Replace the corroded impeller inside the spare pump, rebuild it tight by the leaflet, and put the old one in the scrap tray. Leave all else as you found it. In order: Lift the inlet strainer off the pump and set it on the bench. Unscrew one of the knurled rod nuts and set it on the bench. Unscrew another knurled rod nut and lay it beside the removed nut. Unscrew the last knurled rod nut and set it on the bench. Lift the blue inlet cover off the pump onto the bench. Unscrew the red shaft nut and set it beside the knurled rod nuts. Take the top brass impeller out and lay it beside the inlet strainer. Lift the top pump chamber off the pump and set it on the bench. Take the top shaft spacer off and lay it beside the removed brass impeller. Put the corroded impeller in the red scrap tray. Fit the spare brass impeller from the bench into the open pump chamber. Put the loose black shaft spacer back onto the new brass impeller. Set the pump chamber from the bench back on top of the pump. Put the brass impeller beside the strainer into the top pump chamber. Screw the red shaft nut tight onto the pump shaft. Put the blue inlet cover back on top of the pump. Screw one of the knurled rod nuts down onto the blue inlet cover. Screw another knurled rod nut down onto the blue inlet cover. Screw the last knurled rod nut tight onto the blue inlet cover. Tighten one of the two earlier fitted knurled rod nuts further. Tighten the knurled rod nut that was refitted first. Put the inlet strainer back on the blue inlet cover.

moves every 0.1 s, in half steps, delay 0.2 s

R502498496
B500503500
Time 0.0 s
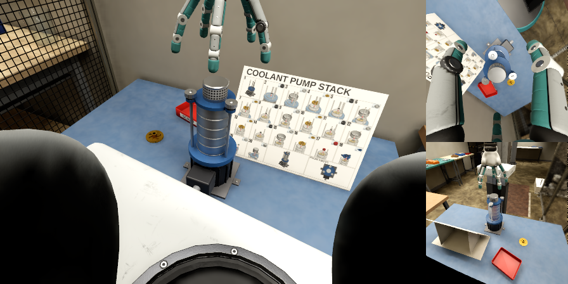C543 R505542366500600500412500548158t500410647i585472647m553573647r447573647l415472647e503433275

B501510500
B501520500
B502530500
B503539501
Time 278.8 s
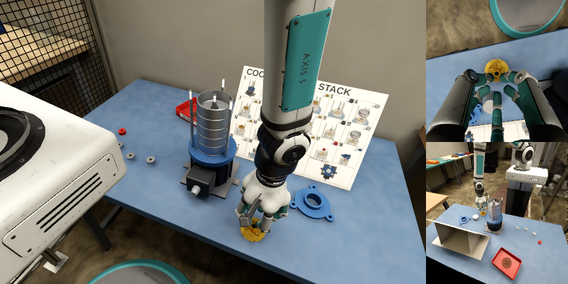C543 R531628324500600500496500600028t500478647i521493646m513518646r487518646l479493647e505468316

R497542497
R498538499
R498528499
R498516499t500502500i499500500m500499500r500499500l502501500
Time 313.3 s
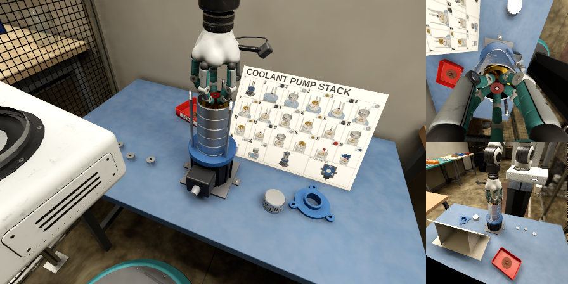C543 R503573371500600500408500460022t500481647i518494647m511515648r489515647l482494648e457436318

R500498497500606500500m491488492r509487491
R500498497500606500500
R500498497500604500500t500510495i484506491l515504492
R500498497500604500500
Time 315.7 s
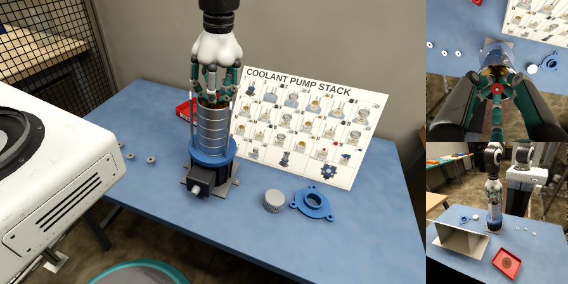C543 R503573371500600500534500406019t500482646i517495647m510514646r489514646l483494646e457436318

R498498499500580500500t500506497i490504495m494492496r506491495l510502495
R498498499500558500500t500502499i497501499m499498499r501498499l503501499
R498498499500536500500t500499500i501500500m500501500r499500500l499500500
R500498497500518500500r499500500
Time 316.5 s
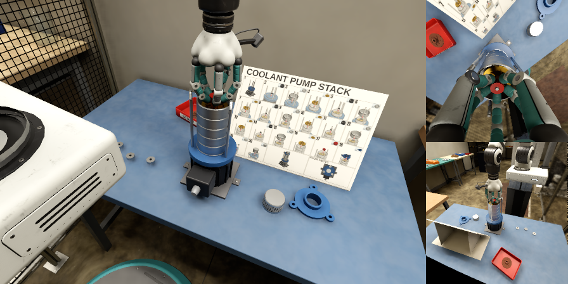C543 R503573371500600500450500413023t500480646i519494647m512516647r488516647l481494646e457436318

R500498497500496500500i502500500m501502500r499502500
R500498497500482500500i502500500r499501500
R498498499502466501500
R498498499502444501500t500499500m501500500
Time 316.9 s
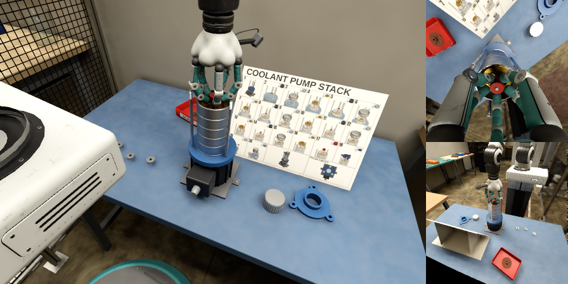C543 R503573371500600500451500413029t500478646i521493646m513518646r487518647l479493646e457436318

R500498497500422500500l499500500
R500498497500406500500
R500498497500398500500
R500500497500396500500
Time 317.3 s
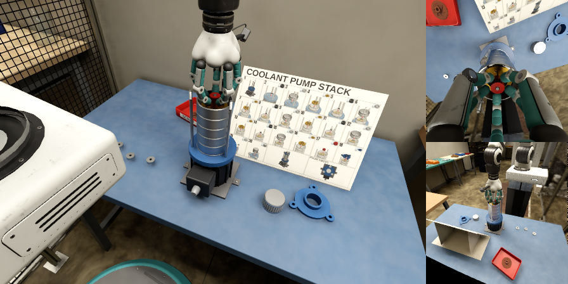C543 R503573371500600500499500400030t500477646i522493647m514518646r486519647l478493646e457436318

R500500497500396500500
R501498498502394501500
R501498498502394501500
R500498497500394500500
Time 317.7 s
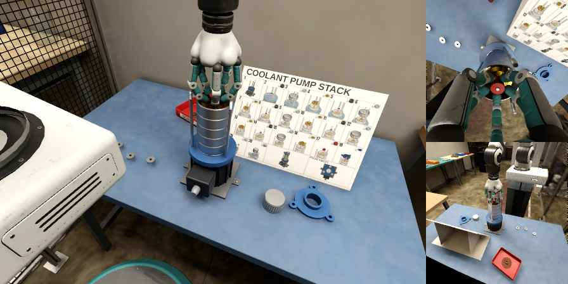C543 R503573371500600499562500422030t500477646i522493647m514518646r486519647l478493646e457436318

R500498497500394500500
R500498497500394500500
R500500497500396500500
R500500497500396500500
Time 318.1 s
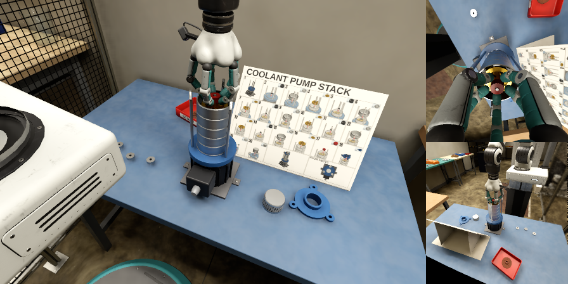C543 R503573371500600500600500500030t500477646i522493647m514518646r486519647l478493646e457436318

R500498497500394500500
R500498497500394500500
R500498497500394500500
R500498497500394500500
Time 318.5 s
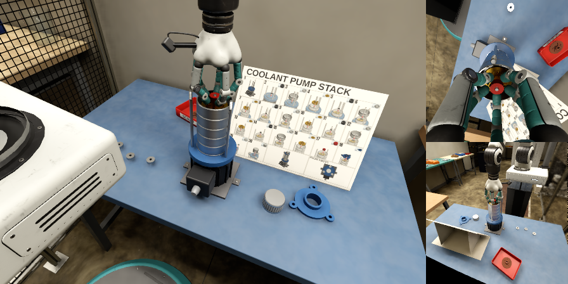C543 R503573371500600500577500564030t500477646i522493647m514518646r486519647l478493646e457436318

R500498497500394500500
R501498498500394500500
R501498498500396500500
R500500497500396500500
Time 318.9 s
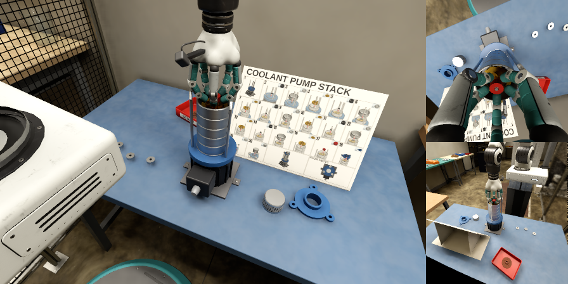C543 R503573371500600500498500600030t500477646i522493647m514518646r486519647l478493646e457436318

R500500497500394500500
R500498497500394500500
R500498497500394500500
R500498497500394500500
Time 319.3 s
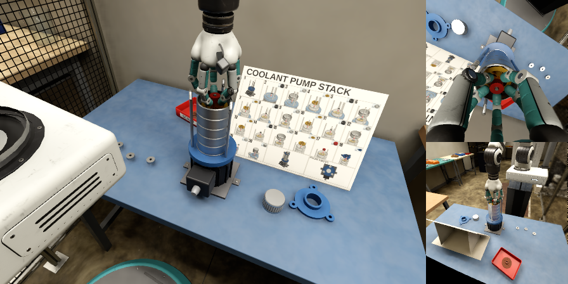C543 R503573371500600500435500576030t500477646i522493647m514518646r486519647l478493646e457436318

R500498497500394500500
R500498497500396500500
R500498497500404500500
R500498497500418500500
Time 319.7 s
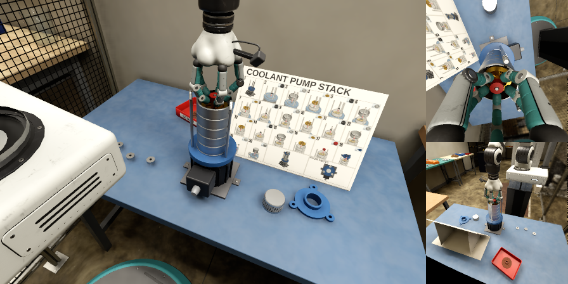C543 R503573371500600500400500496030t500477646i522493647m514518646r486519647l478493646e457436318

R500498497500438500500
R500500497500460500500t500501500i498500500m499499500r501499500l501500500
Rt500504500i495501500m497497500r503496500l504501500
R500498500502502501500i495501500
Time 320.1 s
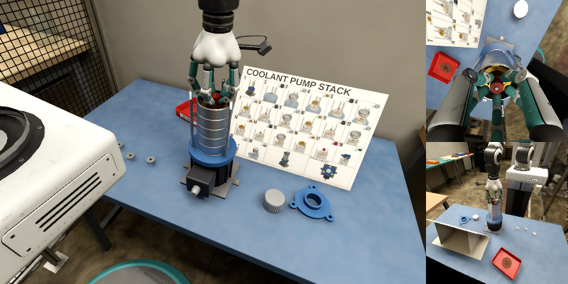C543 R503573371500600500417500444030t500477646i522493647m514518646r486519647l478493646e457436318

R500498497502518501500t500504500i494502499m497496500r503496500l504501500
R500498497500532500500t500504500i499500499m497496500r503496500l504501500
R500498497500552500500t500499500m497496500r501500500l504501500
R498498499500572500500t500502499i495502498m498497498r503496498l504501498
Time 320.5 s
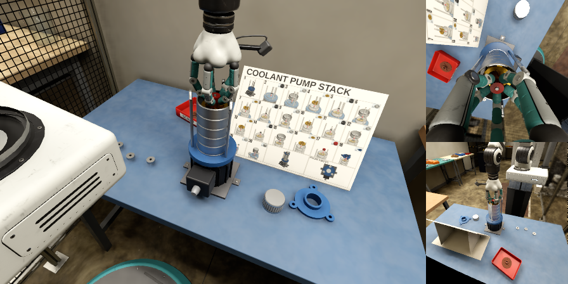C543 R503573371500600500414500448023t500480647i518494647m511516647r489515647l481494647e457436318

R500500497500590500500t500507496i488504495m494493494r506491494l508503495
R501500498500600500500t500511494i484506491m491489491r508487491l514504491
R500498497500604500500t500511494i484506491m490489491r508487491
R500498497500606500500t500510495m491489492l514503492
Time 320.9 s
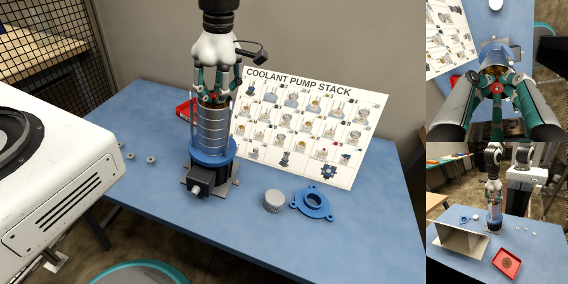C543 R503573371500600500400500504020t500481646i517494647m511514646r490514647l482495646e457436318

R500498497500606500500
R500498497500606500500
R500498497500604500500
R500498497500604500500
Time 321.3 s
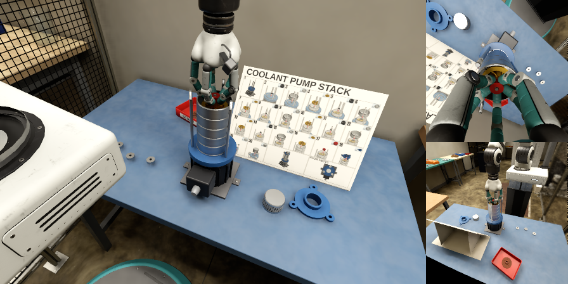C543 R503573371500600500432500574019t500481646i517494646m510514646r490514646l483495646e457436318

R500498497500606500500
R500498497500606500500
R500498497500606500500
R500498497500606500500
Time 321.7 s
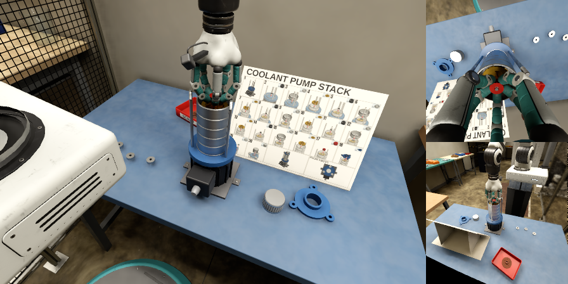C543 R503573371500600500505500600019t500482646i517494646m510514646r490514646l483495646e457436318

R498498496500604500500
R498498496500604500500
R498498496502606501500
R498498496502606501500
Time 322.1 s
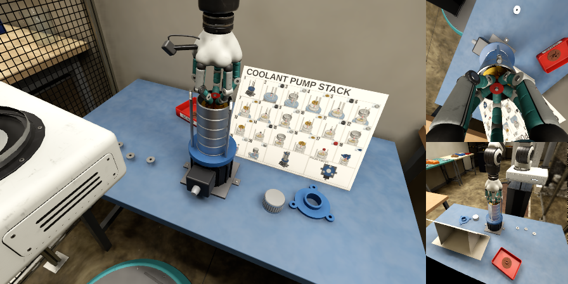C543 R503573371500600500574500567019t500482646i517495646m510514646r490514646l483495646e457436318

R498498496500606500500
R497498497500604500500
R497498497500604500500
R498498499500606500500i486504492r508486491l514502492
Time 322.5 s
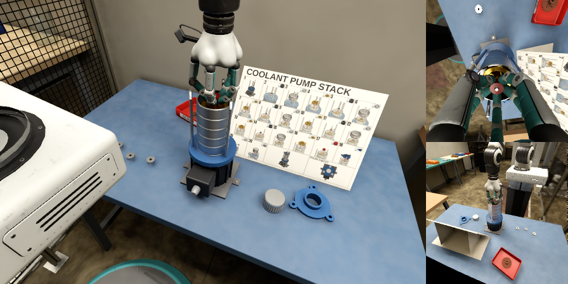C543 R503573371500600500600500494019t500482646i517495646m510514646r490514646l483495646e457436318

R498498499500606500500
R498496499500606500500
R498496499500606500500
R498498499500604500500
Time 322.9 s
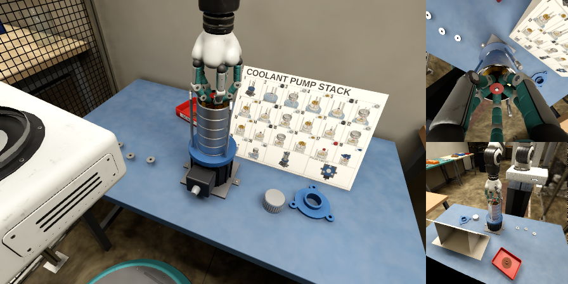C543 R503573371500600500573500432019t500482646i517495646m510514646r490514646l483495646e457436318

R498498499500604500500
R498496499501598498500
R498496499501586498500t500508496i488504494m492491494r507488493l512502494
R498498499500566500500t500503499i495502498m497496498r503495498l505501498
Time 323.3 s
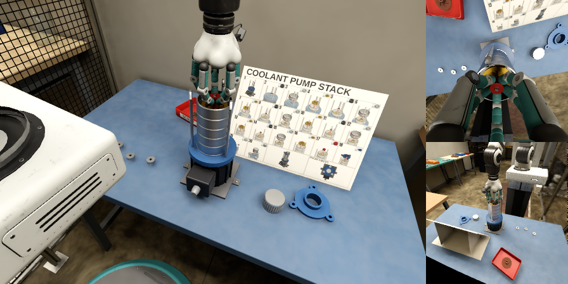C543 R503573371500600500503500400019t500482646i517495646m510514646r490514646l483494646e458436319

R498498499502546501500t500499500i500500499m500501500r500501500l499500500
R498498499500524500500i501500500
R498498499500508500500m500501499r499500499
Rt500499500r499500500l499499500
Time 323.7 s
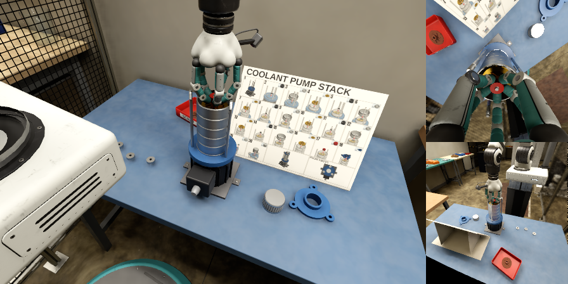C543 R503573371500600500451500413022t500480646i518494647m511515647r490515647l482494646e457436318

Rt500498500i501500500m501501500r498501500l498499500
Rt500498500i502499500m501501500r498502500
R500498497500490500500i502499499m501501500
R500498497500474500500
R501498498500452500500i502500500m501501500r499501500l499500500
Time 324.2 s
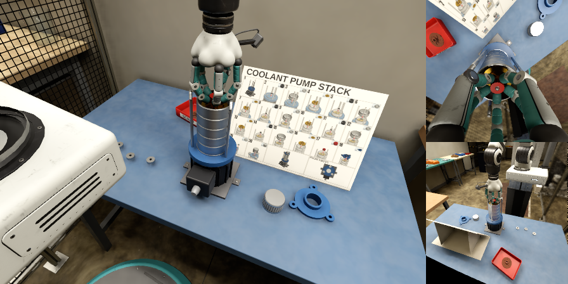C543 R503573371500600500450500413026t500478646i520494647m512517646r488516646l480494646e457436318

R501498498500430500500t500499500i501500500m501501500r499501500l499499500
R500500497500414500500m501501500
R500500497500402500500l499499500
R500498497502396501500m500501500r500501500
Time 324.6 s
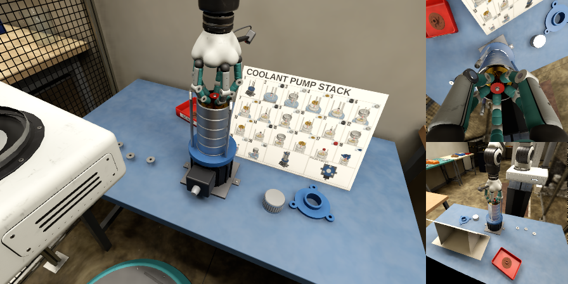C543 R503573371500600500483500402028t500478646i522493646m513518646r487518646l479493646e457436318

R500498497502396501500
R500498497500396500500
R500498497500396500500
R500498497500396500500
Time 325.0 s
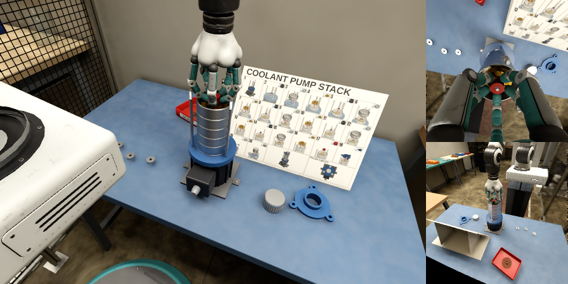C543 R503573371500600500547500412030t500477646i522493646m514518646r486519646l478493646e457436318

R500498497500396500500
R500498497500396500500
R501498498500396500500
R501500498502396501500
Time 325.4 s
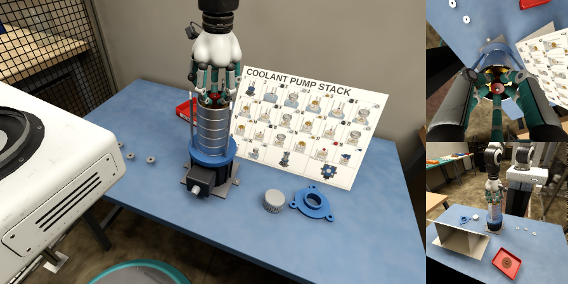C543 R503573371500600500598500480030t500477646i522493646m513519646r486519646l478493646e457436318

R500500497502396501500
R500498497500396500500
R500498497500394500500
R500498497500394500500
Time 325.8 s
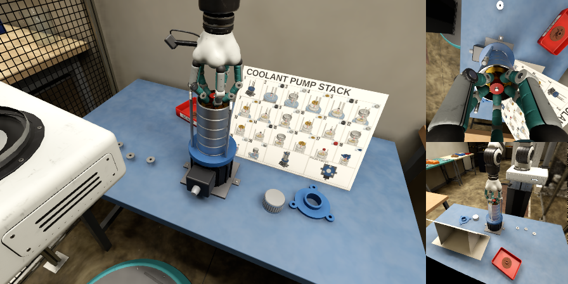C543 R503573371500600500584500555030t500477646i522493646m513519646r486519646l478493646e457436318

R500498497500396500500
R500498497500396500500
R500498497500396500500
R500500497500396500500
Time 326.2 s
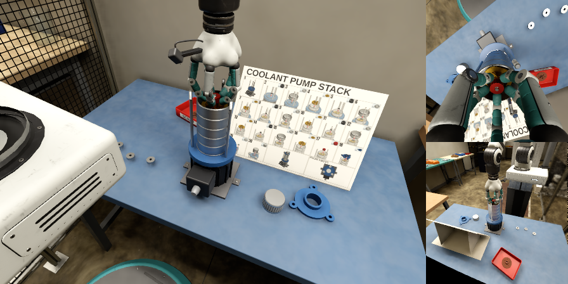C543 R503573371500600500529500596030t500477646i522493646m513519646r486519646l478493646e457436318

R498500499501396498500
R500498500501396498500
R500498497500396500500
R500498497500396500500
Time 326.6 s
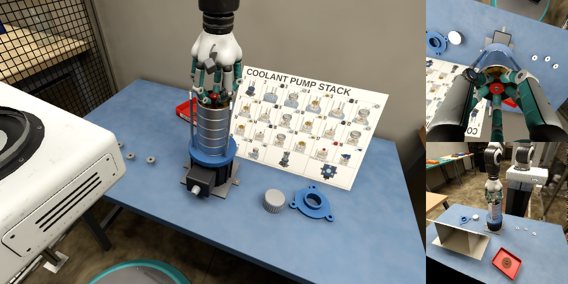C543 R503573371500600500445500583030t500477646i522493646m513519646r486519646l478493646e457436318

R500498497500402500500
R500498497500412500500
R500498497500432500500
R500498497500454500500
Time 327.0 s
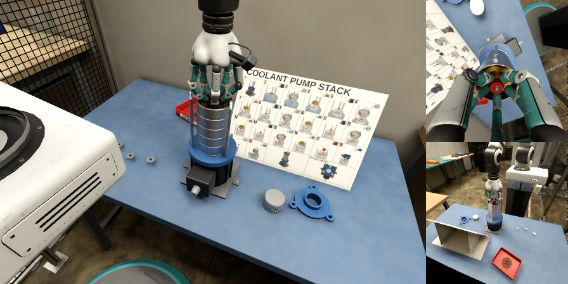C543 R503573371500600500402500522030t500477646i522493646m513519646r486519646l478493646e457436318

R500498497500476500500t500503500i497501500m498497500r502497500l503501500
R500500497500496500500t500504500i496501500r503496500
R501500498500514500500t500504500m498497500l504502500
R500498497500526500500t500499500i496501500m498496500r503496500l504502500
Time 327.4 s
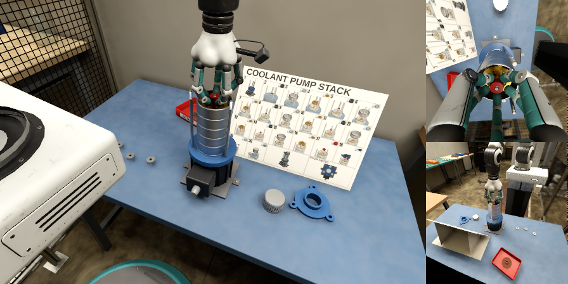C543 R503573371500600500401500485030t500477646i522493646m513519646r486519646l478493646e457436318

R500498497500544500500i500499500m498496500r501498500l504502500
R500498497500562500500t500502499i498501499m499499499r501497499l502500499
R500500497500582500500t500509496i490504494m494493494r506491494l510503494
R500500497501596498500t500514493i482506489m490487489r511485489l517505489
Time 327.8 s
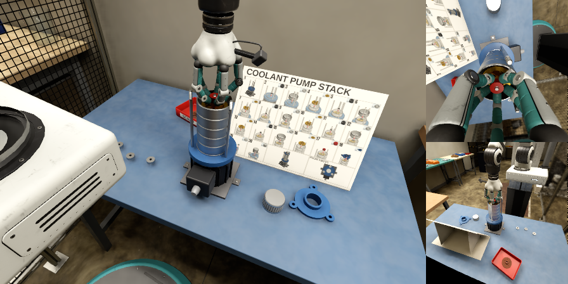C543 R503573371500600500400500498024t500479647i519494647m512515647r489516647l481494647e457436318

R500498497501602498500t500515492i480507487m488484488r512483487l520506487
R500496497500602500500t500514493i481506489l519505489
R500496497502602501500i482506489m489486490
R500496497502604501500
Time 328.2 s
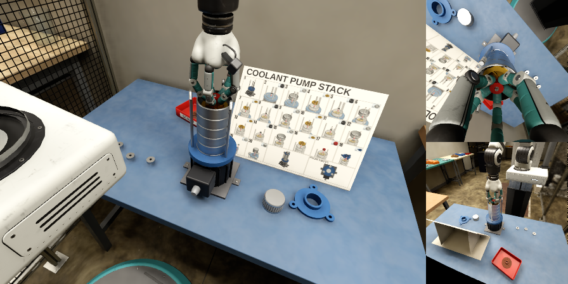C543 R503574371501600500425500566019t500482645i517494645m510514645r490514646l483495646e457436318

R500496497500604500500
R500496497500604500500
R500496497500604500500
R500496497500604500500
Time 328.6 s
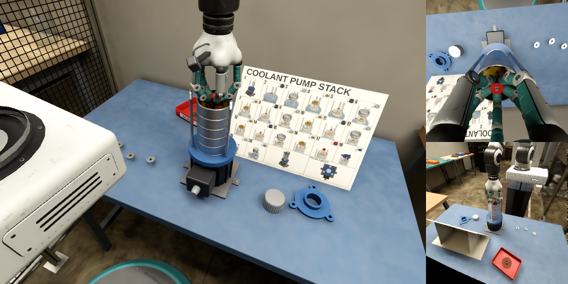C543 R503574371500600500492500600019t500482646i517494645m510514645r490514646l483496646e457436318

R500496497500604500500
R500496497502604501500
R498496499502604501500
R497496497500602500500
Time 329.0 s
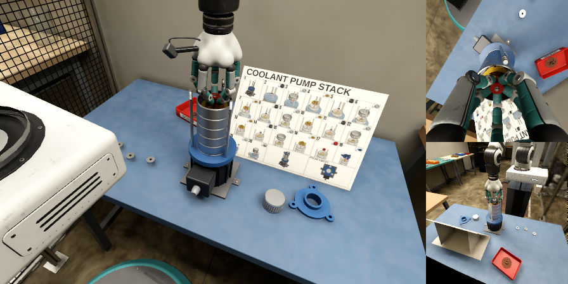C543 R503574371500600500565500576019t500482646i517494645m511514645r490514646l483496646e457436319

R497496497500602500500
R498496499500604500500
R498496499500604500500
R498496499500604500500i483507490m488487490r509483489l518502490
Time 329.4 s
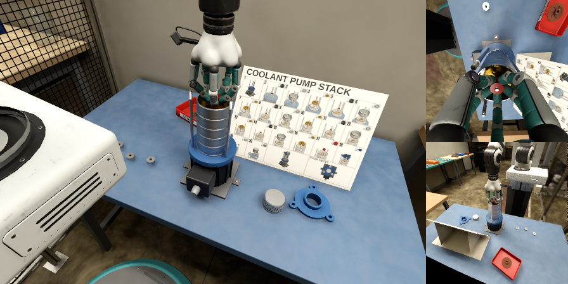C543 R503574371500600500600500509019t500482646i517494645m511514645r491515646l483496646e458436318

R498496499501604498500t500512493i484508490r508482489l517502490
R498496499501604498500t500513492i482509489m486487489r508481488l518501489
R498496499500596500500
R498496499500586500500m485487489
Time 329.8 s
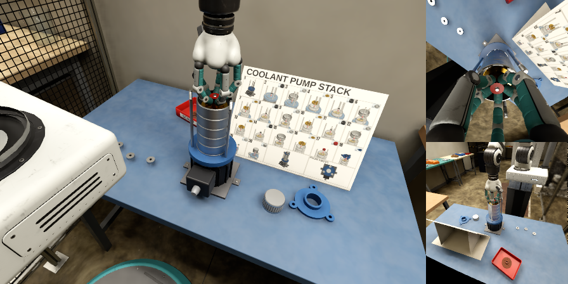C543 R503574371500600500577500437019t500482646i517493646m512513645r492515646l483497645e457436318

R498496499500566500500i482511488m485488489r507480488l518499490
R500496497500546500500i484513489m483489489r505479488l519496490
R497496497500526500500t500513493i485515489m482491489r503478488l521493490
R497496497500512500500i486516489m481492490r502477488l521491490
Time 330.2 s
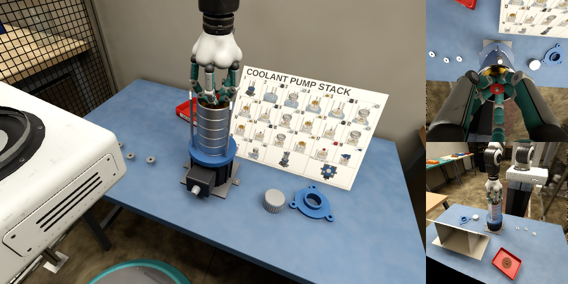C543 R503574371500600500531500405019t500482645i515491645m514511645r494517646l482500645e457436319

hold
Rt500514492i485511489m481493490r501477488l522490489
Rt500513493i485508491m487490491r504480489l520494490
Rt500506497i493504496m496495497r502492496l509499496
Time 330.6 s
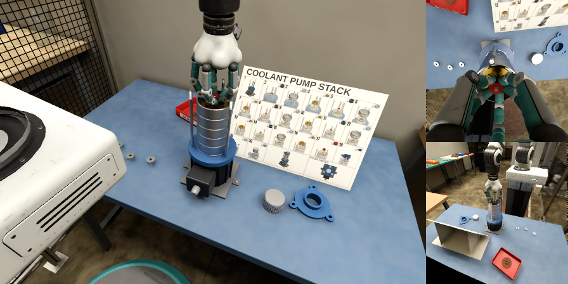C543 R503574371500600500515500401019t500482646i517496645m512512645r494516645l482500645e457436318

Rt500501500i500499500m503498500r500501500l500501500
Rt500499500m503499500l499500500
Ri500500499m503498500r499500500l499499500
Rt500499499i500500499m502499499
